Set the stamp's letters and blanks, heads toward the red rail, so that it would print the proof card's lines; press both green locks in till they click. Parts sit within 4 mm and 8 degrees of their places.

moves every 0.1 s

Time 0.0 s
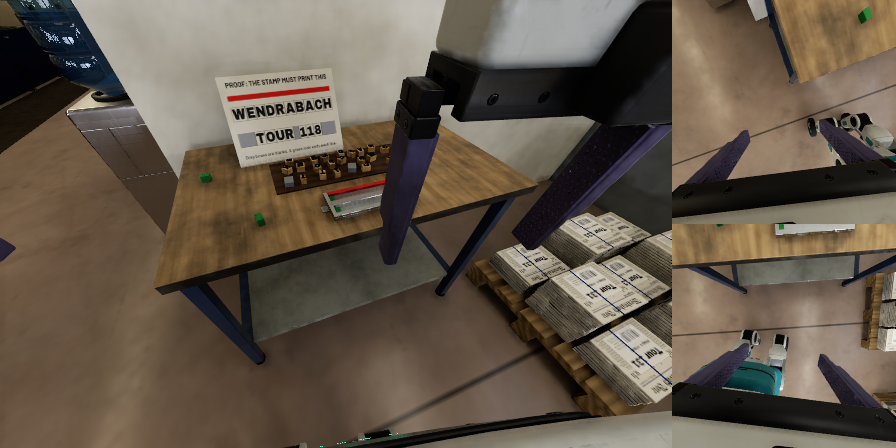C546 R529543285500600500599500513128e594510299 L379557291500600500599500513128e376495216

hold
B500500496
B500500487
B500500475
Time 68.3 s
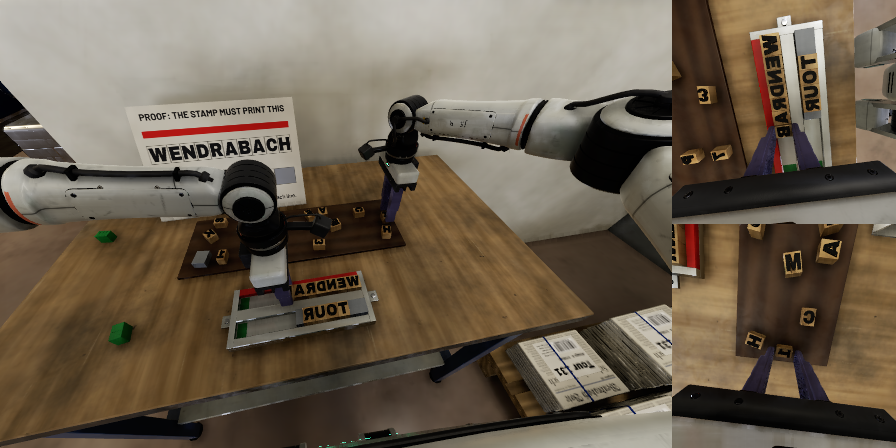C546 R535610367500600500484500599037e581529309 L474610307501600501519500402029e402531286

R500506500500500500485 L502501501500500500515
L501501501500500500508
L501501500
hold
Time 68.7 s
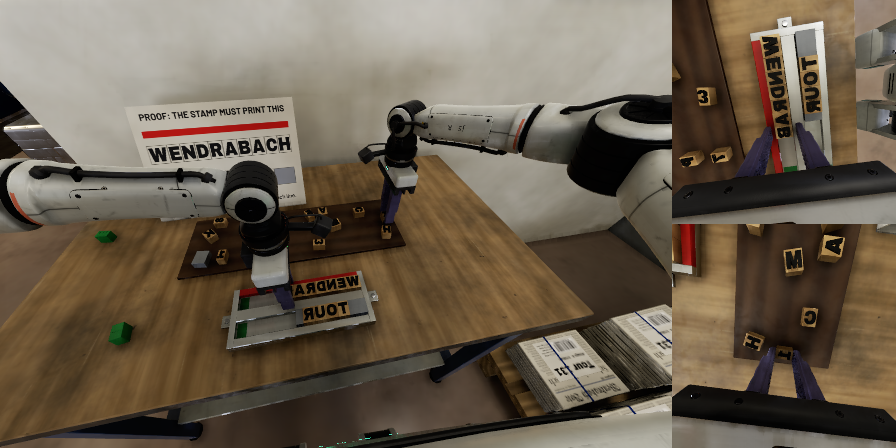C546 R535612367501600500483500599030e580530309 L475611307501600501519500402037e403532286

hold
hold
R500498500 L500498500
R500489500500500500504 L500490500e499492499
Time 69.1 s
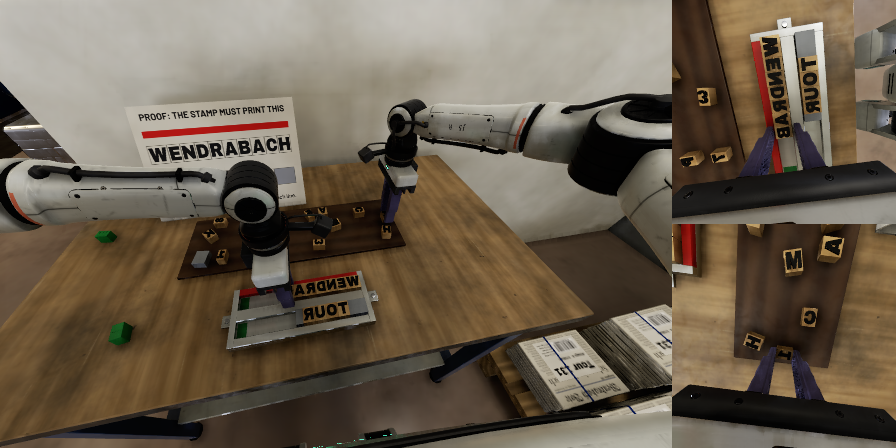C546 R535611367501600500483500599029e580529309 L475610307501600500519500402037e403532286

R500480499500499500500 L499481501e499487498
R497478495500493500500 L496479502
R492481490500484500500 L490483505500501500500
R483487480500470500500e504489497 L480489511
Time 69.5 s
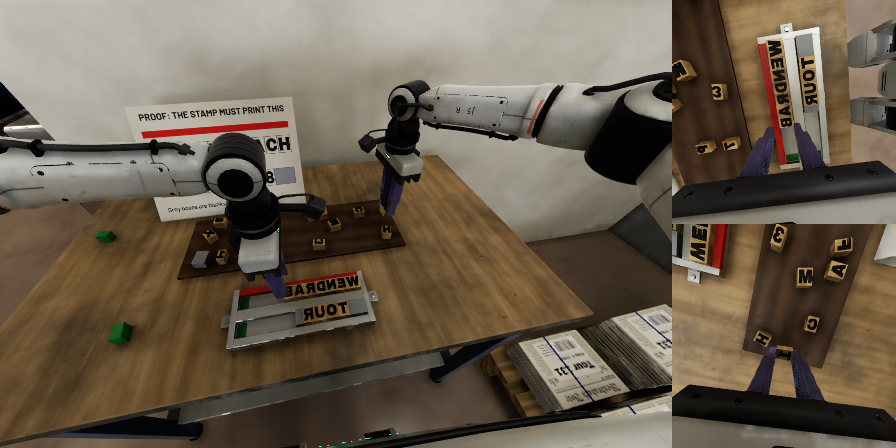C546 R533602364500600500466500594029e582525308 L471602309501600501518501402037e401527284

R475493470499459500500e503490497 L471493516500501500500
R470495464499455500500 L465495519500501501500
R468495461499454500500 L462496521500501501500
R468496460499453500500 L462498521500502501500
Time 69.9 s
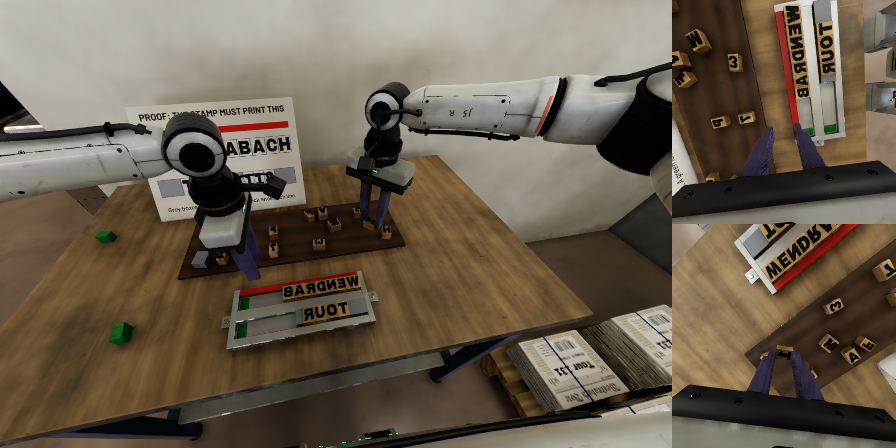C546 R520600347501600500413501550029e582522307 L456600318501600501516500401037e392527278

R468497460499453500500 L462500521
R468498460499453500500 L461502522500501501500
R467499460499453501500 L461505521e490503491
R467501460499454501500 L464510520500501500500e492502492
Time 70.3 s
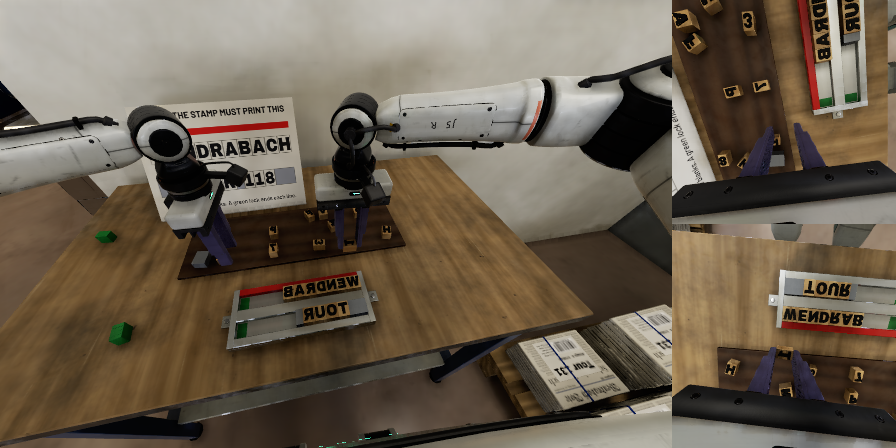C546 R505599329500600500402501479029e577521308 L439601327501600500514500401037e387529273

R468501461500454500500e479499504 L468512518
R468502461500453500500e476499504 L477510513500501501500
R467503460499453500500e472502504 L487507507
R468505460499453500500e471504503 L495504503
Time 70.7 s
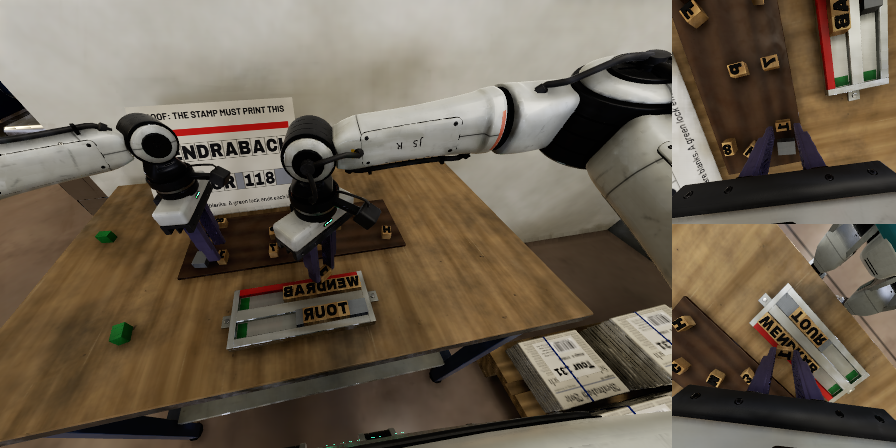C546 R491600311501600501441501419029e566521310 L430606332500600499513499401037e385530272

R469505461499454501500 L498501501
R470507463499454501500
R473509467500456500500
R481507476500466500500
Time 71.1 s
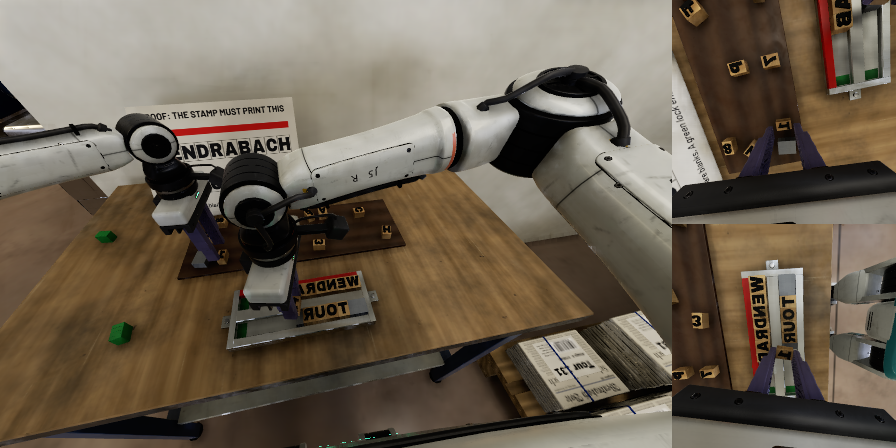C546 R479603296501600501505501400029e552524310 L430606332500600500513500401037e385530272

R489504486500479500500
R496502494499490501500
R499501499
hold
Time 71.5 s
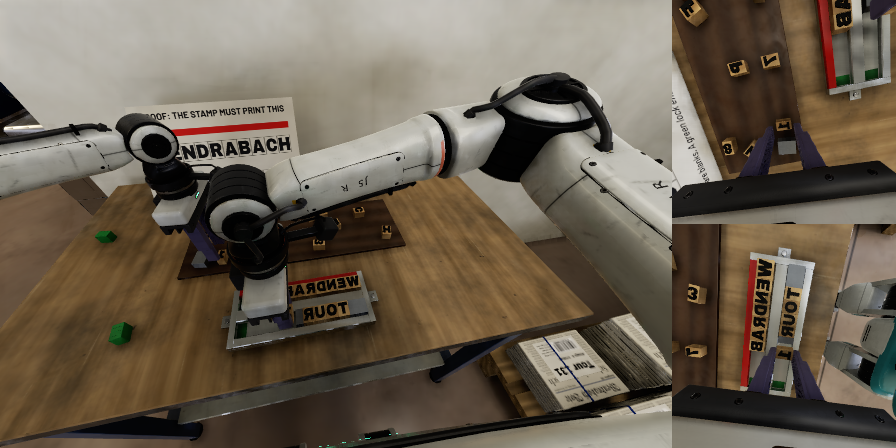C546 R477604294500600500519500402029e549525310 L430606332500600500513500401037e385530272

hold
R501506500 L500502500
R501511500499500500500 L500505500500501500500
R500512500 L500507500
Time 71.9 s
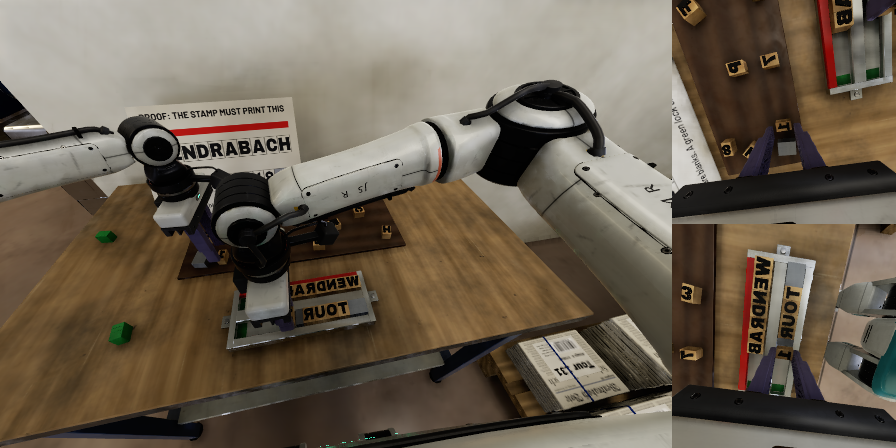C546 R477607294500600499519499402029e549527310 L430607332500600500512500401037e385531272

R500511501 L500507500
R500509500 L500508500501500500500
R501507500 L501510500
R502504501 L500509500
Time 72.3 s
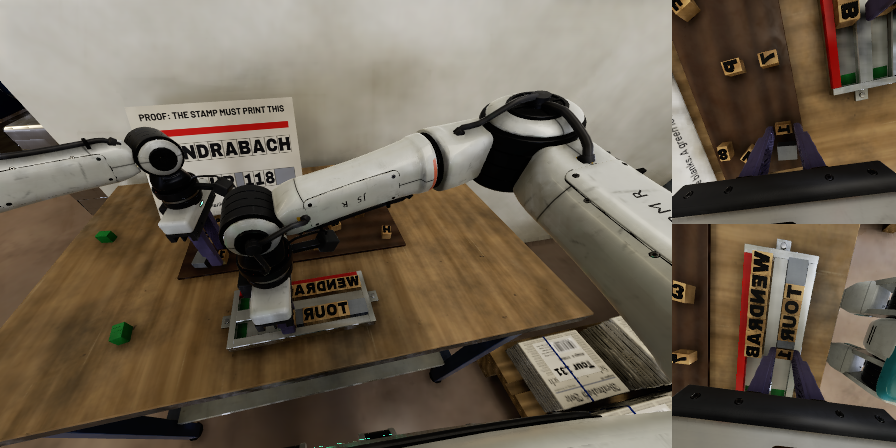C546 R477611294500600499519499402029e549529311 L430611332500600500512500401037e385532272

R503501501500501500514 L500506500500500500485
R503501501500501500508
hold
hold
